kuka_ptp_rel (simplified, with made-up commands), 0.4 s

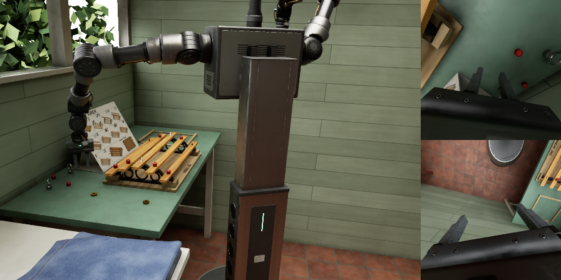R joints -22 146 38 117 -63 45 159, 429 -318 563, 0 0 -100, 0 100 0, 110. L joints 50 83 -108 77 -29 6 93, 263 697 56, 7 0 -100, -8 100 -1, 36. Torso joints 936. Base. Camera -1274 554 642, 92 -27 -30, -27 -96 3

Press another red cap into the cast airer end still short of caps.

R: PTP_REL {A1 -0.02, A2 0.05, A3 -0.07, A4 -0.20, A5 -0.05, A6 0.09, A7 -0.20}
L: PTP_REL {A1 -8.28, A2 -6.38, A3 -1.32, A4 -20.52, A5 17.85, A6 5.95, A7 26.99}
